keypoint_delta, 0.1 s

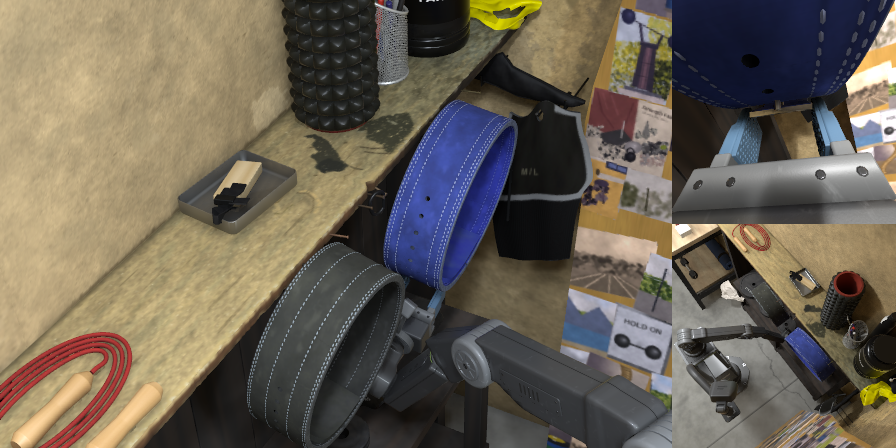R 74 1226 1383, 49 -30 82, 87 16 -47, 56. Camera 2031, -4 62 79, 100 6 0

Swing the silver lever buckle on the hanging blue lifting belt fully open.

R499509499508500494491496503
